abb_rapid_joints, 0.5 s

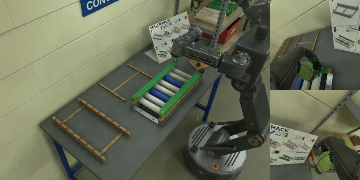R joints 110 42 -90 91 -112 101 -98, 563 -266 352, 0 0 -100, 77 -64 0, 34, tips 15 13 124, 15 81 126, 6 44 74, -10 40 66, -21 39 60. L joints 93 13 -101 99 61 -101 125, 491 39 156, 1 0 -100, -77 -64 0, 25, tips 16 -26 124, 24 -66 125, 6 -65 125, -10 -43 56, -22 -42 51. Torso joints 472. Base. Camera -158 1306 1156, 45 -55 -70, -77 -63 0
T_ROB_R: MoveAbsJ [110.2,41.9,-89.7,90.5,-112.4,101.0,-97.8], vmax, fine, tool0;
T_ROB_R: g_MoveTo 34.3;
T_ROB_R: Set_thumb [15.4,12.9,124.4];
T_ROB_R: Set_index [15.4,80.6,125.8];
T_ROB_R: Set_middle [6.4,43.8,74.2];
T_ROB_R: Set_ring [-9.6,40.2,65.9];
T_ROB_R: Set_little [-21.1,38.9,59.6];
T_ROB_L: MoveAbsJ [93.1,13.1,-100.5,99.0,60.8,-101.3,125.2], vmax, fine, tool0;
T_ROB_L: g_MoveTo 24.6;
T_ROB_L: Set_thumb [15.5,-26.1,124.1];
T_ROB_L: Set_index [24.4,-66.3,125.4];
T_ROB_L: Set_middle [5.9,-65.1,124.6];
T_ROB_L: Set_ring [-10.1,-43.1,55.8];
T_ROB_L: Set_little [-21.8,-41.8,51.0];
Set_torso [471.9];
Set_base [0.0,0.0,0.0];

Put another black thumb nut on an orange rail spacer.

T_ROB_R: MoveAbsJ [110.2,41.9,-89.7,90.6,-112.4,100.9,-97.8], vmax, fine, tool0;
T_ROB_R: g_MoveTo 34.2;
T_ROB_R: Set_thumb [15.4,13.1,124.4];
T_ROB_R: Set_index [15.4,80.4,125.8];
T_ROB_R: Set_middle [6.4,44.0,73.6];
T_ROB_R: Set_ring [-9.7,39.9,65.1];
T_ROB_R: Set_little [-20.7,39.3,59.7];
T_ROB_L: MoveAbsJ [91.4,13.0,-101.7,99.1,58.8,-100.4,126.3], vmax, fine, tool0;
T_ROB_L: g_MoveTo 10.0;
T_ROB_L: Set_thumb [17.8,-42.9,119.2];
T_ROB_L: Set_index [22.8,-56.4,122.6];
T_ROB_L: Set_middle [6.3,-58.8,122.7];
T_ROB_L: Set_ring [-10.2,-43.4,55.6];
T_ROB_L: Set_little [-21.2,-41.1,51.2];
